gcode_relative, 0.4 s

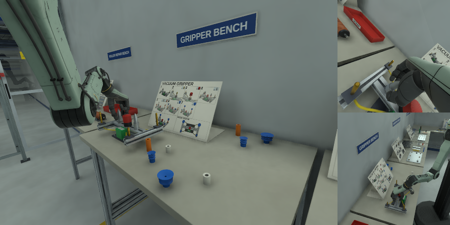R 638 232 952, 0 -1 -100, 98 -21 0, 31, tips 19 31 149, 31 81 150, 8 81 149, -13 48 79. Base. Camera -126 -319 1193, 92 31 -26, 30 -95 -7

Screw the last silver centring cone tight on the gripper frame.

G91 G1 X-0.1 Y0.5 Z-0.2 A0.1 B0.2 C28.7 S31.3
